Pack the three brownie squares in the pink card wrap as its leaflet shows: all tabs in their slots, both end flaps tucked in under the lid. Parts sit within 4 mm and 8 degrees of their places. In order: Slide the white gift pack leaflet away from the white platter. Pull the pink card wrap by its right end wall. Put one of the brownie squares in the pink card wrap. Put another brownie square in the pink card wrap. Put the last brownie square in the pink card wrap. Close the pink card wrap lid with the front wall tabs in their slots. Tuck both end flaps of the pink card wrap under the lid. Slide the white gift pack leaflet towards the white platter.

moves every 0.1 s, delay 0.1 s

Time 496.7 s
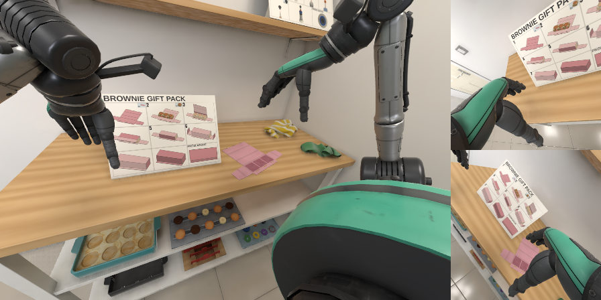C533 R537524343499600500431499573096t515488623i521606624m504606625r487607622l472604602e596548312 L440547316500600500569500428096t515512623i521394624m504394625r487393622l472396602e415545240 E457527

hold
E508500
E529501
E560503
E594505
E622506
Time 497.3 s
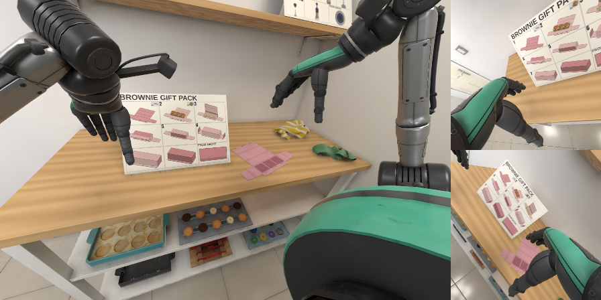C534 R554524337499600500443499582096t515488623i521606624m504606625r487607622l472604602e607547297 L454547324500600500558500419096t515512623i521394624m504394625r487393622l472396602e418544252 E465527

E642507
E650507
E648507
E634506
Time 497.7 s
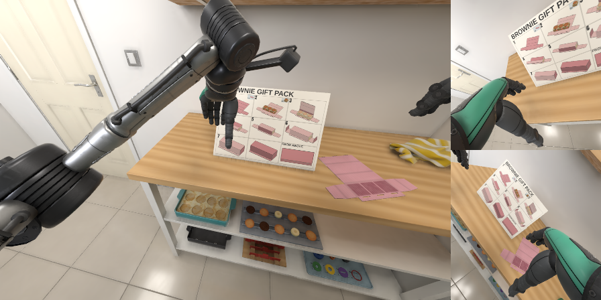C537 R607523289500600501498499600096t515488623i521606624m504606625r487607622l472604602e629546226 L517546333500600500503500400096t515512623i521394624m504394625r487393622l472396602e447543295 E500529

E610505
E577504
hold
hold
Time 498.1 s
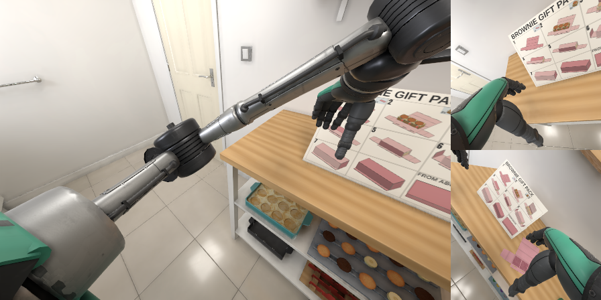C538 R624523236500600501542499591096t515488623i521606624m504606625r487607622l472604602e616546170 L563545316500600500459500409096t515512623i521394624m504394625r487393622l472396602e483543312 E526530

hold
hold
hold
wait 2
B501500498
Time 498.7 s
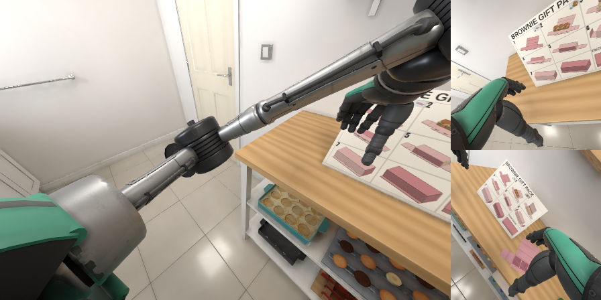C538 R625523231500600501546499589096t515488623i521606624m504606625r487607622l472604602e614546166 L566545313500600500455500411096t515512623i521394624m504394625r487393622l472396602e486543312 E528530

B503498492
L500500500 B506495482
B509493471
B513491461
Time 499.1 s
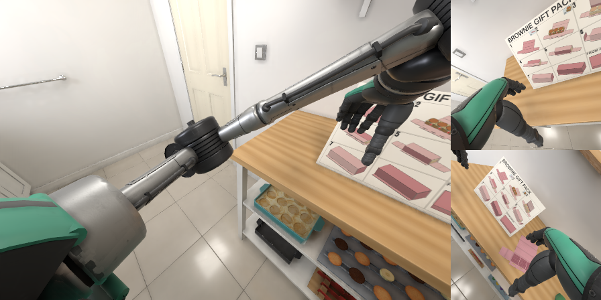C538 R625522231500600501546499589096t515488623i521606624m504606625r487607622l472604602e615546166 L566545313501600500455500411096t515512623i521394624m504394625r487393622l472396602e487543312 E528530

B516488451
B518485442
B520483435
B523482429
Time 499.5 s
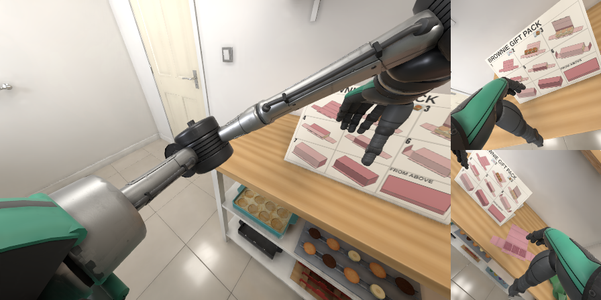C538 R625522231500600501546499589096t515488623i521606624m504606625r487607622l472604602e615546166 L566545313501600500455500411096t515512623i521394624m504394625r487393622l472396602e487543312 E528530

B524481424
B525480421
B525479420
B525479420
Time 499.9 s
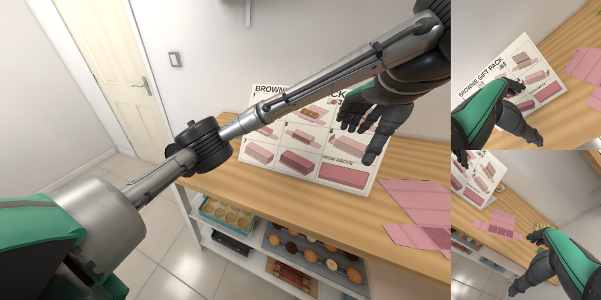C538 R625523231500600501546499589096t515488623i521606624m504606625r487607622l472604602e614546165 L566545313500600500455500411096t515512623i521394624m504394625r487393622l472396602e486543312 E528530

B525480422
B524481425
B522482430
B520484437
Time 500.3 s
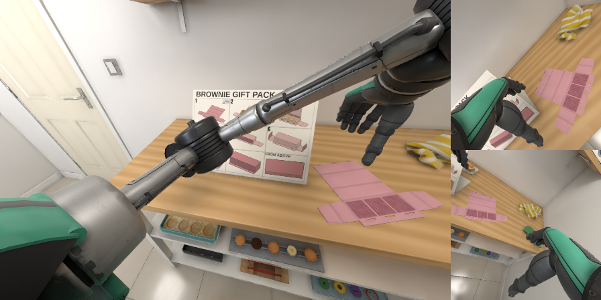C538 R625523231500600501546500589096t515488623i521606624m504606625r487607622l472604602e614546165 L566546313500600500455500411096t515512623i521394624m504394625r487393622l472396602e486543312 E528530

B518486444
B515488452
B512490462
B509493473
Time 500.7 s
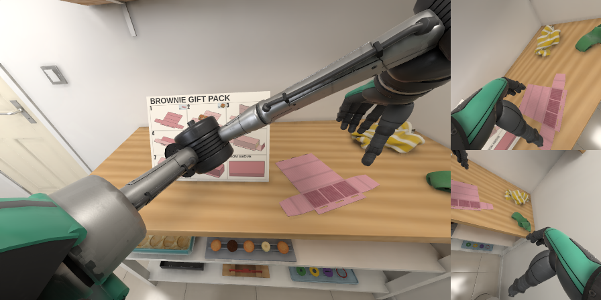C538 R625523231500600501546499589096t515488623i521606624m504606625r487607622l472604602e614546166 L566546313500600500455500411096t515512623i521394624m504394625r487393622l472396602e486543312 E528530

B506496484
hold
hold
hold
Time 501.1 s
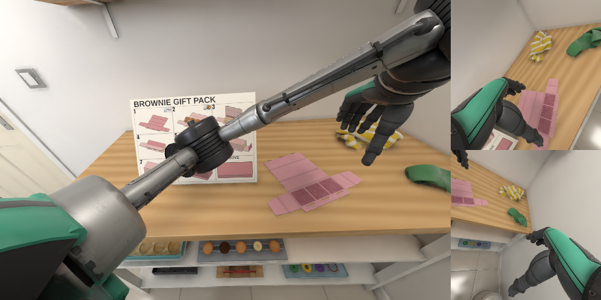C538 R625523231500600501546499589096t515488623i521606624m504606625r487607622l472604602e614546166 L566545313500600500455500411096t515512623i521394624m504394625r487393622l472396602e486543312 E528530

hold
hold
hold
hold
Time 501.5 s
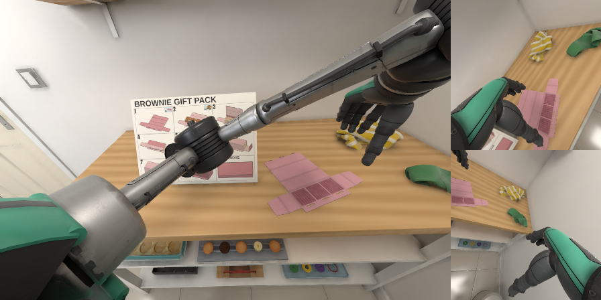C538 R625523231500600501546499589096t515488623i521606624m504606625r487607622l472604602e614546166 L566546313500600500455500411096t515512623i521394624m504394625r487393622l472396602e486543312 E528530

hold
L488496505499499500500t500497501i500503501m500504500r500504500l500503502e489493507
L476492512499497500500t500491501i500509501m500509500r500510500l500507504e475487514
L465488519498496500500t500488501i500511501m500512500r500512500l500509505e465483517
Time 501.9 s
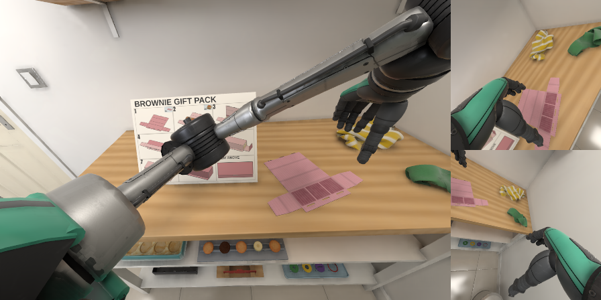C538 R625523231500600501546499589096t515488623i521606624m504606625r487607622l472604602e614546166 L561544316501600499457500410096t515509624i521398625m504398625r488397622l472398604e481540315 E528530

L458485522498496501500t500489500i500512500m500512500r500512500l501509504e461482516
L454484523497495501500t500489500i500510500m500511500r500511500l501509504e457483514
L453484524497494501500t500490501i500505501m500503500r500506500l500505502e457482510
L453483525497494501500t500497500i500501500m500501500r500501500l500504501e452479507
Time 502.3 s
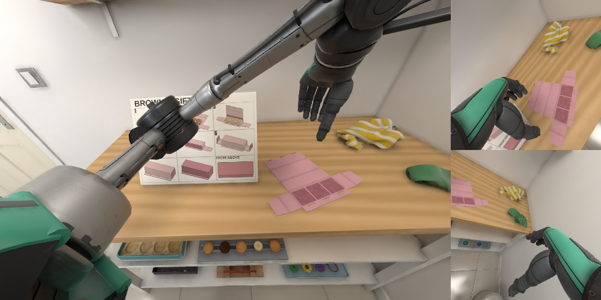C538 R625522231500600501546499589096t515488623i521606624m504606625r487607622l472604602e614546166 L542538325500600496464496407068t515494625i521412626m504411625r488411622l473410609e463533321 E528530

L453483524498495501500t500496500i500501500m500501500r500501500e449476503
L452484524498495501500t501482498i500510499m500506499e448474498
L452483524497495501500t499500500i500500499m500502500r500502500e450473493
Re500500500 L452483525497495501500t500497500i500503500m500503500e452476489
